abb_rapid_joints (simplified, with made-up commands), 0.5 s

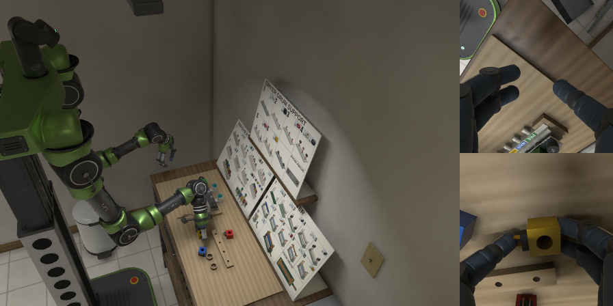R joints -19 7 86 -37 -107 -72, 479 -147 38, 0 1 -100, 9 100 1, 39, tips 0 -28 144, 12 28 146, -12 28 146. L joints 4 -10 119 -20 -74 -150, 446 279 126, -1 0 -100, 83 56 -1, 33, tips 0 25 145, 12 -24 147, -12 -24 147. Torso joints 759. Base. Camera 172 -1090 1353, 31 70 -65, 92 -38 4
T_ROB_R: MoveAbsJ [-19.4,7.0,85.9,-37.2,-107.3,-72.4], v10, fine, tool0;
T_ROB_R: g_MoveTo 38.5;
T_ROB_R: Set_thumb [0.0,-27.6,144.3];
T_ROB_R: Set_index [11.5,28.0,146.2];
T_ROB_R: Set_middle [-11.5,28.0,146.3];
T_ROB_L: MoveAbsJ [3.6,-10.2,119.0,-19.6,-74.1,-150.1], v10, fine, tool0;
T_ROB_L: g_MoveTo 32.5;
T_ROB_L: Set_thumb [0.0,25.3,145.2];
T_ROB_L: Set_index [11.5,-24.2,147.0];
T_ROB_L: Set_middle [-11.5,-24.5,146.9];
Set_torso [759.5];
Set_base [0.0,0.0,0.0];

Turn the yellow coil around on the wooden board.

T_ROB_R: MoveAbsJ [-19.3,7.0,85.7,-37.2,-107.2,-72.4], v10, fine, tool0;
T_ROB_R: g_MoveTo 45.6;
T_ROB_R: Set_thumb [0.0,-32.2,144.6];
T_ROB_R: Set_index [11.5,31.8,146.1];
T_ROB_R: Set_middle [-11.5,31.8,146.2];
T_ROB_L: g_MoveTo 32.7;
T_ROB_L: Set_thumb [0.0,25.1,145.0];
T_ROB_L: Set_index [11.5,-24.0,147.0];
T_ROB_L: Set_middle [-11.5,-24.4,147.0];
Set_base [-0.1,-0.1,0.0];
